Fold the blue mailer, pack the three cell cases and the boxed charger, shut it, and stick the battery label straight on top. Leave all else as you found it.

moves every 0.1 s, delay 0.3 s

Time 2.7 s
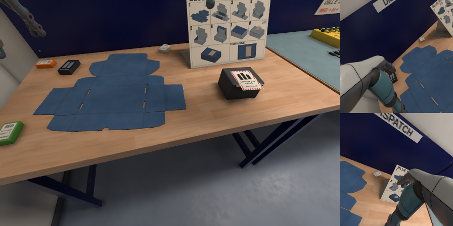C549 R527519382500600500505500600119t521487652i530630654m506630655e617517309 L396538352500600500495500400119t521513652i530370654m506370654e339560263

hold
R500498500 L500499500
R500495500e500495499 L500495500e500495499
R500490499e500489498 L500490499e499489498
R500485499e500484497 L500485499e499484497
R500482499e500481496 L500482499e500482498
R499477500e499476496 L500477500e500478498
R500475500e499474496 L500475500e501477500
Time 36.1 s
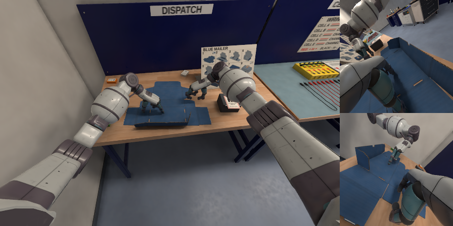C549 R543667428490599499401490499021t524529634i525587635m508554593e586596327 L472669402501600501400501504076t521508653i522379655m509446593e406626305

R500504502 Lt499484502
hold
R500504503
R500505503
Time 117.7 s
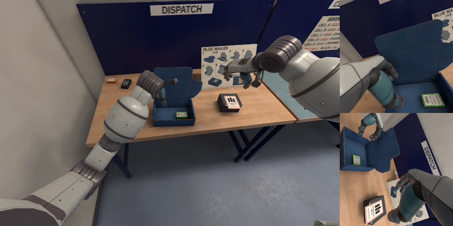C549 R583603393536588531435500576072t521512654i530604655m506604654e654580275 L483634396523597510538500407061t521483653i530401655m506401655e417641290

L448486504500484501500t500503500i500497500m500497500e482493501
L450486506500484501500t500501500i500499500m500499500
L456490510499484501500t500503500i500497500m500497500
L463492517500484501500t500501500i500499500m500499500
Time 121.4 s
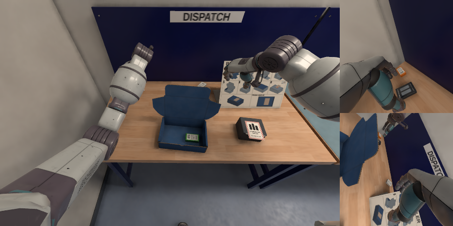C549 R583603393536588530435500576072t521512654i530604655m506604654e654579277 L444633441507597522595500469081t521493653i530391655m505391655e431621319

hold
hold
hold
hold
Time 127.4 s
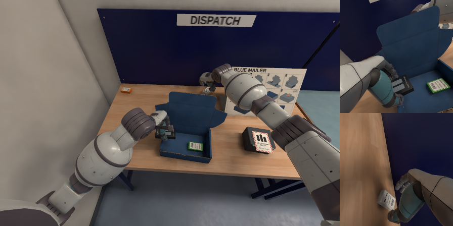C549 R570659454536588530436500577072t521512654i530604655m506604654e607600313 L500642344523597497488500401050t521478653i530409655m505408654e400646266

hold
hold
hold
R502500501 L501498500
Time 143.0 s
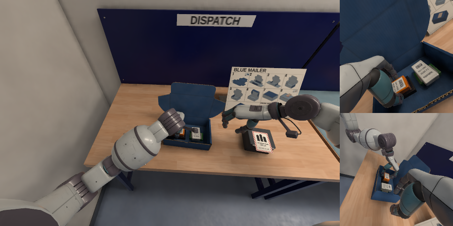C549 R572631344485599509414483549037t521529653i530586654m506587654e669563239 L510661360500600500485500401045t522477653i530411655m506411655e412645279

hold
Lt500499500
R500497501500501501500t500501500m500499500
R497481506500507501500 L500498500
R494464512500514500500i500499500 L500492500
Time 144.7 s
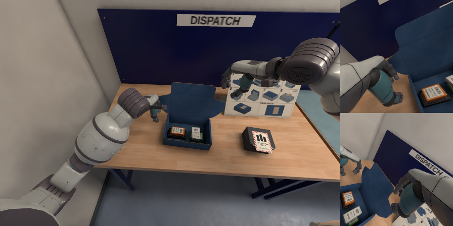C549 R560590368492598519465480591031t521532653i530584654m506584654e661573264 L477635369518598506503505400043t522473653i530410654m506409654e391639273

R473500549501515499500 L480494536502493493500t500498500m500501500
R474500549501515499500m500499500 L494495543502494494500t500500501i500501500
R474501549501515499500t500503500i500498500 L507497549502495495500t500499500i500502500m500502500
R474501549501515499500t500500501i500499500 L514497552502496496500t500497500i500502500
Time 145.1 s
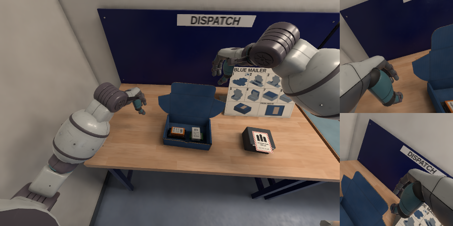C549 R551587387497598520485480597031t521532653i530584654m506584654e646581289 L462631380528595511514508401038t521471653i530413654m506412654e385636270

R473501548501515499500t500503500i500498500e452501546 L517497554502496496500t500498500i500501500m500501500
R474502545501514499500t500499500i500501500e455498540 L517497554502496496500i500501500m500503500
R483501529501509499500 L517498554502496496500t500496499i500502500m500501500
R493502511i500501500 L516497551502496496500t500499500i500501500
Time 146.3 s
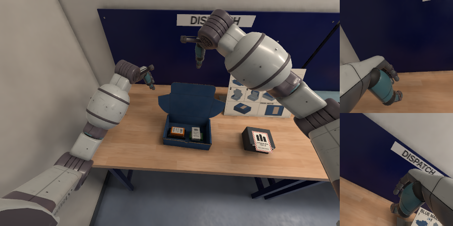C549 R536587414503598521514479597030t521533653i530583654m506583654e619584315 L472629421538591518526508404032t521469653i530416654m506416654e408634295

hold
hold
hold
hold
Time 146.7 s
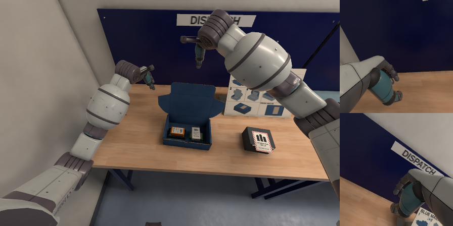C549 R536587414503598521514479597030t521533653i530583654m506583654e618584315 L472629421537591518526509404033t521469653i530416654m506416654e407634295

B496500500
B484500500
B468500500
B453500500
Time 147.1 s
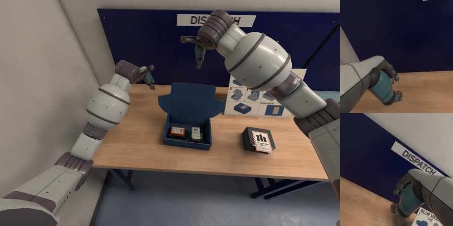C549 R536588414503598521514479597030t521533653i530583654m506583654e618584314 L472629421537591518526508404033t521469653i530416654m506416654e407634295

B445500500
B446500500
B454500500
B468500500
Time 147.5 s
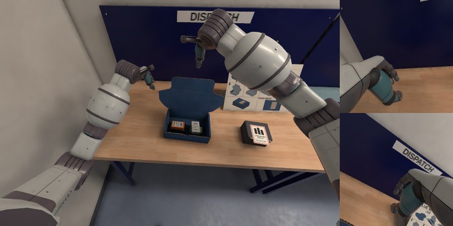C549 R536588414503598521514479597030t521533653i530583654m506583654e618584315 L472629421538591518526508404033t521469653i530416654m506416654e407634295

B485500500
hold
hold
hold
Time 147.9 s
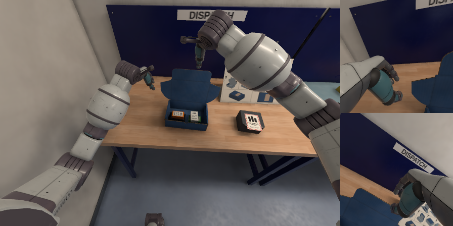C549 R536587414503598521514478597030t521533653i530583654m506583654e618584317 L472628422537591519526509404033t521469653i530416654m506416654e407634297

hold
hold
hold
hold
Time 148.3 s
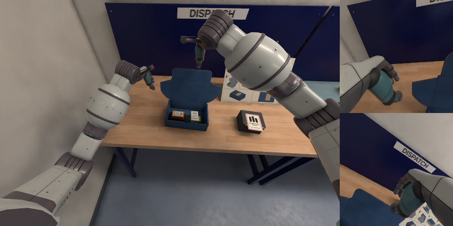C549 R536588414503598521514479597030t521533653i530583654m506583654e618584314 L472629421537591518526508404033t521469653i530416654m506416654e407634295

hold
L500501501
hold
Le493496502
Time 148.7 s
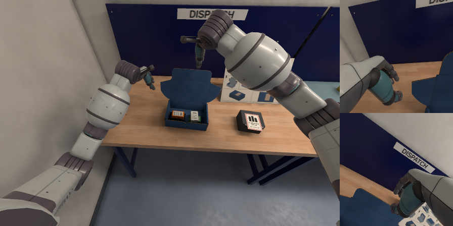C549 R536588414503598521514479597030t521533653i530583654m506583654e618584315 L472629421537591518526509404033t521469653i530416654m506416654e407634295

R500500499 Le479487505
Le468479508
Le465474509
Le467472509
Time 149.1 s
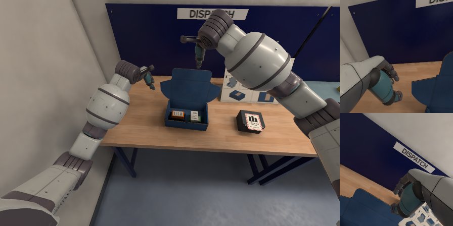C549 R536587414503598521514479597030t521533653i530583654m506583654e618584315 L472629421537591518526509404033t521469653i530416654m506416654e404632296

Le469471509
Le471470510
Le473470510
L500500500e475469510
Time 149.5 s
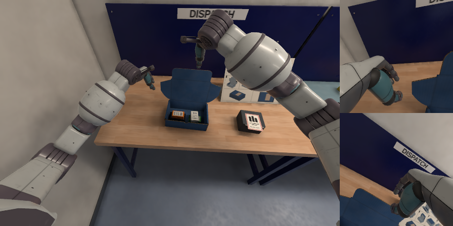C549 R536587414503598521514479597030t521533653i530583654m506583654e618584315 L472629421537591519527509404033t522469653i530416654m506416654e390621300

Le480473508
hold
hold
L500500500
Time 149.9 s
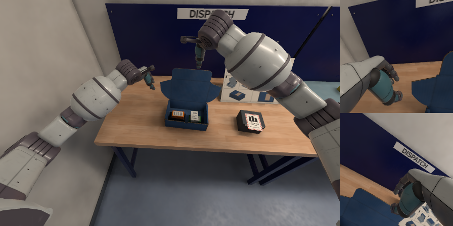C549 R536587414503598521514479597030t521533653i530583654m506583654e618584315 L472629421537591519527509404033t522469653i530416654m506416654e381609304

hold
hold
R502513501
R503526502t500502500i500499500m500499500
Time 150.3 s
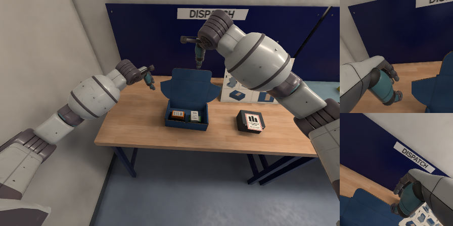C549 R536588414503598521514479597030t521533653i530583654m506583654e618584315 L472629421537591518526509404033t522469653i530416654m506416654e380608304

R503531501501500500500m500501500
R502524500502500500500t500506499i500497500m500499500
R501520499503500500500t500502500i500498500m500498500
R500519498t500504500i500496500m500496500
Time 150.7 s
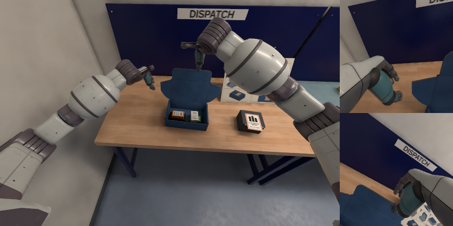C549 R537596414503598521514479597028t522534653i530583654m506583654e619588312 L472629421537591518526508404033t522469653i530416654m506416654e380608304

R499513498i500496500m500496500
R499505499501500500500t500503500i500496500m500496500
Rt500503500i500496500m500496500
R500500499501500499500t500503500i500496500m500496500
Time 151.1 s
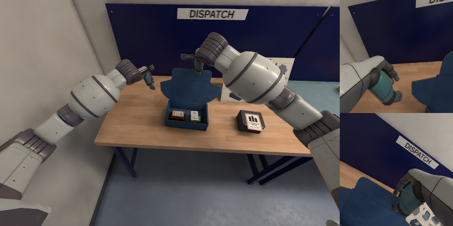C549 R537603414503597524514476596022t522538653i530580654m506580654e620591310 L472629421537591518526509404033t522469653i530416654m506416654e380608304

R500500496507500498500t500503500i500496500m500496500e507502493
R499501491515500498500t500503500i500495500m500496500e513508485
R499504485519500497500t499503500i500495500m500496500
R498506482520500497500t499503500i500495500m500496500
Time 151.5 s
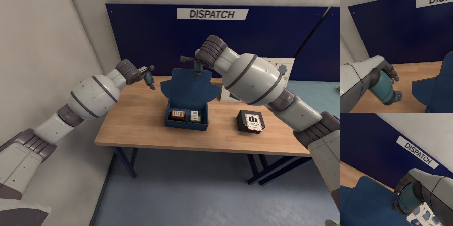C549 R537603413505596528514472595012t522542653i530574654m506575654e621592308 L472629421537591518526509404033t522469653i530416654m506416654e380608304

R497506482521499497500t500504500i500495500m500496500
R497509482521499497500t500504500i500501500m500496500
R497514482521500497500t500499500i500501499m500496500
R497518483520500497500t500502500i500495499m500499500e505522474
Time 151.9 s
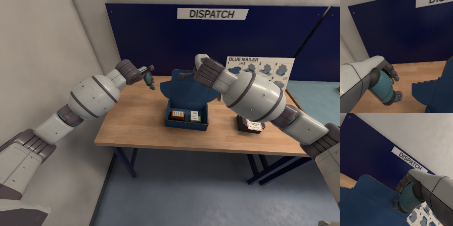C549 R536604408508584553512446584004t521545653i530569655m506570654e626599299 L472629421538591518526509404033t522469653i530416654m506416654e380608304

R498521486520500497500t501508497i500489497m500497498e503522475
R498522488521500497500t502516495i499485496m500497498e500522476
R499527491521500497500t502517494i499484495m500496498e497524477
R499528495521500497500t502513496m500494497e494523480
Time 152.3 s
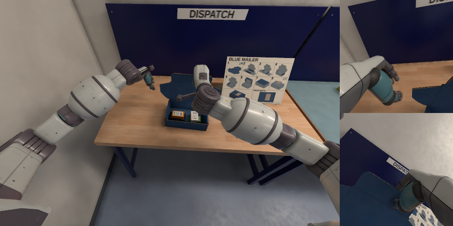C549 R535608402511565575509424565003t521546653i530571655m506568655e628608289 L472629421538591518526509404033t522469653i530416654m506416654e380608304

R500531500521500496500t502511496i500486494m500493497e491522485
R500531503518500497500t501506498i500488496m501494498e490518490
R500520502507500498500t500501499i500495498m501497499
R500501501496500500500t500500499i499498500m500499500
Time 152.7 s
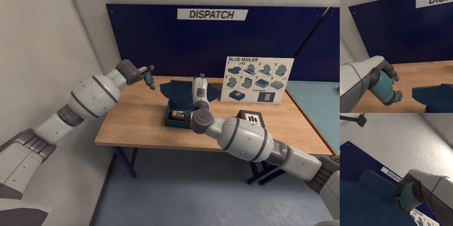C549 R535614400513540591506408539000t521554650i530572656m505572655e627616282 L472629422538591519526509404033t522469653i530416654m506416654e380608305

R499490498490500501500t500501499i499498499
R499484496489500502500
R499479491489500502500t500501500i500498499m500499499
R498475487489500502500t500499500i500500499m500500499e508487505
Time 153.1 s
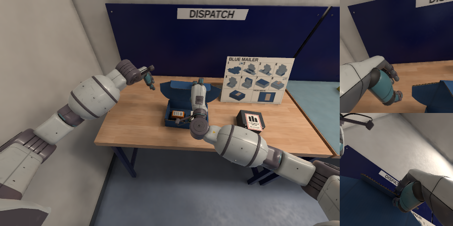C549 R535616399513538592505407537002t521551651i530574657m505574656e626617280 L472629421537591518526508404033t522469653i530416654m506416654e380608304

R497471481490500501500t500495500i500505499m500505499e508486506
R501470479490500502500t500495501i500503499m501502499e509486505
R520481483488501506500t500493501i500506499m501503499e519484494
R541491490487502510500t500493502i500502500m500501500e530478482
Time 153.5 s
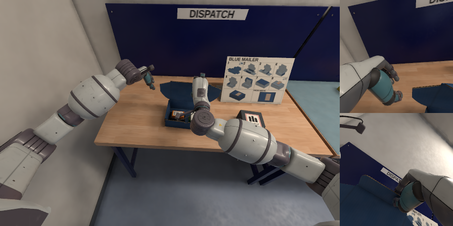C549 R534606394512551585507414550003t521550651i529574655m505574655e629613282 L472629421537591519526509404033t522469653i530416654m506416654e380608304

R554496495486503513500t500490501i500504500m500504500e537471475
R556499496486504513500t500493501i501500500m500502500e538468473
R554501496486504513500t500492501i500503500m500504500e535467472
R550503498486504513500t500496501i500501500m500501500e532467473
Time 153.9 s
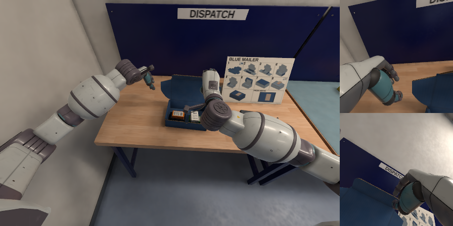C549 R547601388507566575518426564016t521541653i529579655m506578655e640604276 L472629421538591519526509404033t522469653i530416654m506416654e380608304

R545507503486503513500t500494500i500504500m500504500e526470477
R540514508486503513500t500498500i500501500m500501500e519477483
R534521515486504513500t500495500i500504500m500504500e511486492
R527526521486504513500t500498500i500501500m500502500e503493500
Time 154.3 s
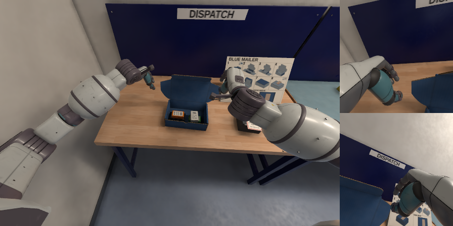C549 R568604387496580560534445576026t521534653i530581655m506581655e653591266 L472629421538591519526509404033t522469653i530416654m506416654e380608304

R520533527486503513500t500498500i500503500m500503500e496501507
R515538530487503513500t500501500i500501500m500501500e491507512
R513542532487503513500
R512539532488503512500
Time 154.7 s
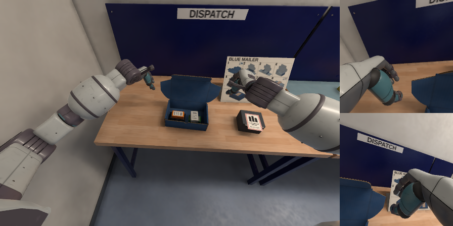C549 R578612393484588545545465582033t521531653i530584655m506584655e656587263 L472629421537591519526509404033t522469653i530416654m506416654e380608304

R508525521492502508500
hold
R500500500500501499500
hold
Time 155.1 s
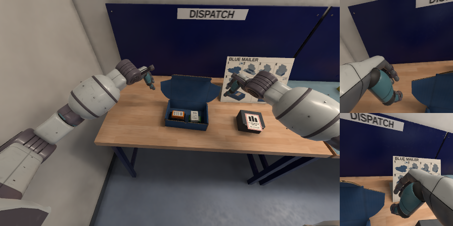C549 R583629405469590529553491585033t521532653i530585655m506585655e651592270 L472629421537591518526509404033t522469653i530416654m506416654e380608304

hold
R486502503t500502500i500498500m500498500 L520503498t500499500i500501500m500501500
R472502506t500503500m500499500 L540503495t500496500i500504500m500504500
R466501507t501510498i500494499m500497499 L545503494m500505500e527509514
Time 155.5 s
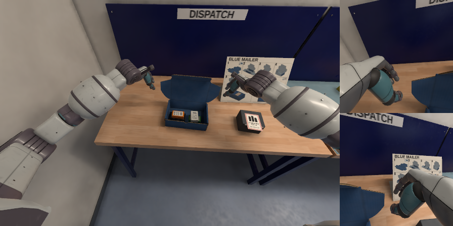C549 R583629406470591529553491584033t521532653i530585655m506585655e650592271 L472629421537591518526509404033t522469653i530416654m506416654e380608304

R472500506t500502500i500497500m500497500 L533500496t500496500i500504500m500505500e520505512
R482499503t500503500i500495500m500495500 L517499497t500497500i500504500m500505500e511502507
Rt500501501 Lt500497500i500504500m500505500
Rt500503500i500495500m500495500 L500500499t500497500i500504500m500505500
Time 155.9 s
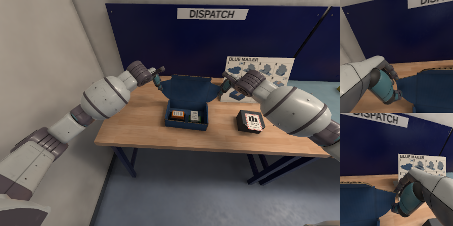C549 R571629407470591529553491584022t522538652i530580654m506582654e644597277 L487630419537591518526509404024t522465653i530420654m506420654e389611308

R500500499500501501500t500504500i500495500m500495500 L500500499500499499500t500496500i500505500m500505500
R499501496500507504500t500504500i500495500m500495500e499503499 L501501495499493496500i500505500m500505500
R497501492500513507500t500504500i500495500m500495500e496508498 L501500491498487493500t499496500i500505500m500505500
R495500488500517509500t500504500i500495500m500495500e494512497 L501499488497483492500t499496500i500505500m500499500
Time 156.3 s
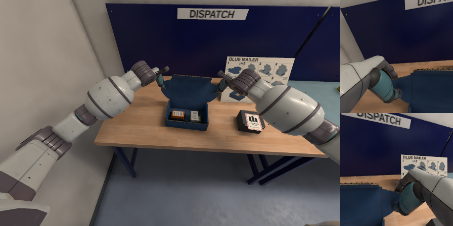C549 R569629408470591529554491584016t522540653i530575655m506576654e643598279 L489629419538591519527509404015t522461653i530425655m506426654e390612309

R494499487500518510500t500499500i500495500m500499500 L502499486497482491500t500496500i500505500m500499500
R493499487500518510500i500494500m500500499 L504500485497482491500t500501500i500505500
R491499487500517509500t500503499i500498499m500497498 L505500485497482492500t501500500i500502500m500502499
R488499488500517509500t501512497i500495497m500494498 L508500486498482492500t501493498i500504498m500505498
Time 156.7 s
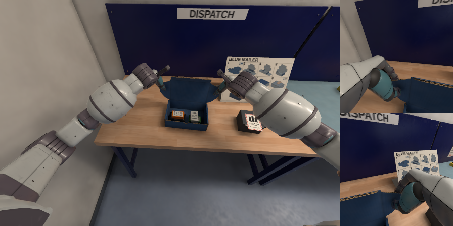C549 R568629404466587537571498570008t521543653i530569655m506573655e641602277 L489629415543587524547501412008t521457653i530431655m506426655e394618306

R486500489500518509500t502519495i500492496m500490497 L510500486498482491500t502483495i500508496m500508497e522516496
R484500491500518509500t504521493i499490496m501489496 L513500487497482491500t503479493i500511495m500510496
R483500493500518509500t506516495m501488495 L514500489497482491500t504484494m501511495
R483500496499518509500i499489495m501489495e474518513 L516500491497482491500t505487495i499511495m501511495
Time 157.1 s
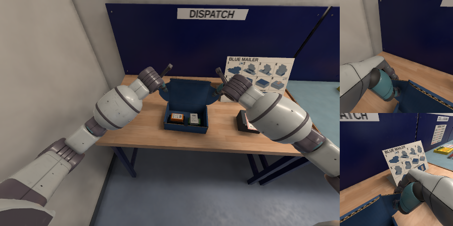C549 R564629399465582546586509551002t519547652i530564653m506575656e635609277 L492629409547582533567491426003t520453652i530436653m506425655e401625303

R483501498499518510500i500487495e473517514 L518501493497482491500t505488496i499513495
R484502501500517510500m500494498 L518501495497483491500i499514494m500506498
R485503501500516509500t505516494i500488495m500497499 L515501497497484492500t504487496
R489502501499510506500 L511501498498490495500
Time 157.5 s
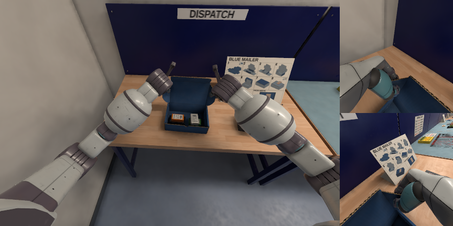C549 R559628397467578553593519531000t520549652i529566654m506569653e629615280 L496629406548578541580480444000t520451651i530434654m506430653e410630302

Lt503485495i499513495m500503499
hold
hold
R495504494504498501500t502512496i499487496m500497500 L508503492504500498500t502489496i499512495m500502499e497505493
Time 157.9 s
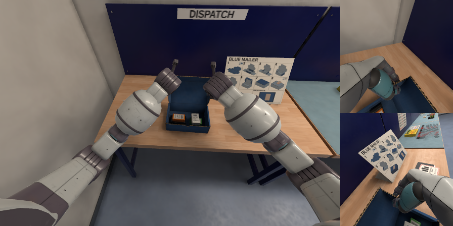C549 R556628397470575560595528512000t522548652i530568654m506569653e619621285 L499629405546575548587472461000t521452652i531432654m506431653e421634302

R495506486509498502500t502510497i500489496m500498500 L510505484508500496500t502491497i499511496
R494510478513497503500t502508497m500499500 L509509475512500495500t502493498i499511496m500502500
R492513476514497503500i500490496e515511462 L509511473513500495500t501492497i499510497m500503499
R493510483510497502500t502507498e511506474 L509510481509501496500t501493498i499510497
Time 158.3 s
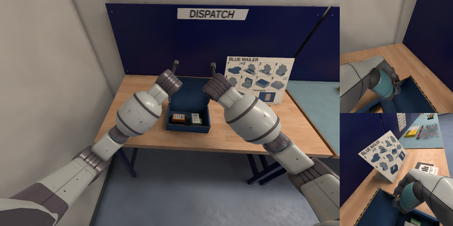C549 R556628395471571564595527513000t521548652i530568654m506569654e621622280 L499629403546571553588472461000t521451652i531431655m506430654e420636299

Rt502506498 Li499510497
R495503502500498502500i499489496 L507504501t501494498
Rt501505498
Rm500498499 Lt500494498m501504498
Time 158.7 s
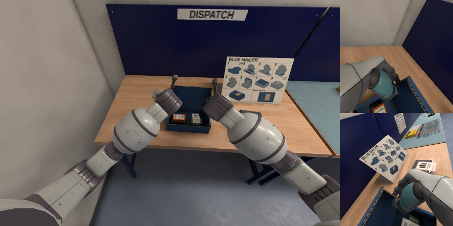C549 R555631389469561573595526518003t522547652i531570655m506571655e625625271 L500630396548561563587474458003t522451652i531429655m505428655e416641290

Rt500506499
Rt500506499
Lt500495498
R496503501500497501500t500504499i499493498m500499500 L507504500500502499500t500497499i499506498m500503499
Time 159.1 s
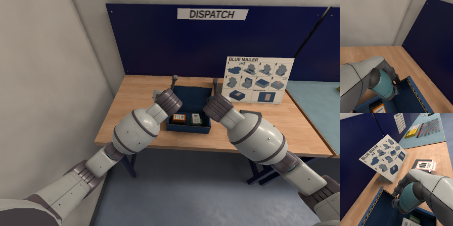C549 R555631389469561573595527518004t523546652i531570655m506571654e625625270 L500630396548561563587474458003t522451652i531429655m506428655e416641290

R497504498502497501500t500501500i500499500 L507505496501502498500t500499500i500501500m500501500
R497506493505497501500t500499500i500500499m500501500 L507507491504501497500t500501500i500499500m500499500
R496512487508498502500i500500499 L506512486508501496500e491509479
R496516483511498502500t500501499i500498499m500499499 L505516482510500496500e486511472
R496520481512498502500 L502518479511500496500
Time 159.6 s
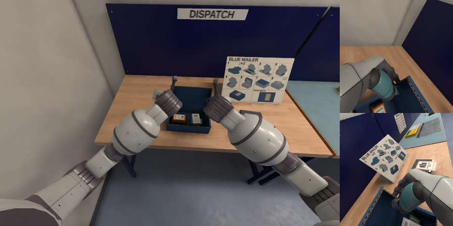C549 R555631387468559574594526519006t522545653i531572655m506572655e626626267 L500631395549560564587474458005t522452652i531426656m506427655e415642287

R497520482513498502500t499499500i499498500m500499499e501514458 L501518480512500495500t500498500i500505499
R498523484511498502500t499500500e492520455 L500521482511500495500i499506499m500503499
R499523486510498501500t500504499i499496498m500498499e487522456 L499520484509500496500t500502501i498509498
R500521489508499500500t500508498i499494498m500497499e484520460 L499519488507500497500t500498499i498511496m500504498
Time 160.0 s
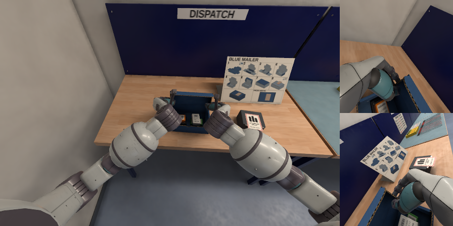C549 R554636381466546582594525525008t522545652i531573655m506573655e628630253 L500636388550548572586476456009t522454652i531423657m506425655e410646274

R500518491505499501500t501507498e485516468 L500517491505500498500t501495498i499511496m500504498
R500510496503500501500m500496499 Li499508497
Rt501504499 L502505498
hold
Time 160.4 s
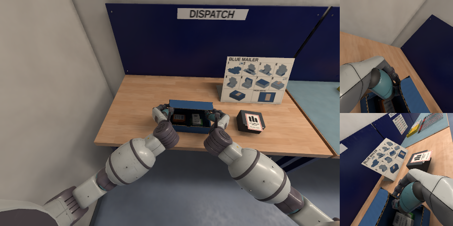C549 R554644376464536586593522529006t521546652i530573654m506573655e623638238 L499643382551536578586478454008t521455652i530427656m506427654e406649264

Li500507498
R499502500t500503499i500498499m500498499 Lt501495499i500508498
R500501500t500501500i500499500m500499500e497503495 L501502500
R500500497t500499500i500501500m500501500e494505490 L500502500
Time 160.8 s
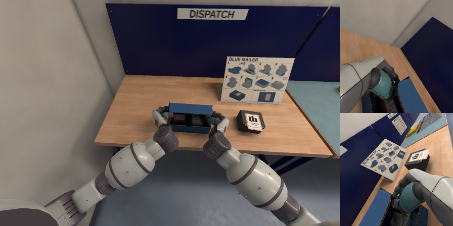C549 R554645375465534587593522529005t522546652i530572654m506572655e621639236 L499644382551535579586478454006t521453652i530427655m506427654e406649264

R500499491e494506485 L499502500
R499498483500498500500t500499500i500501500m500501500e494506477 L499503500
R501497471500498499500t500499500i500501500m500501500e493506463
R507494468500496496500t500499500e507495464
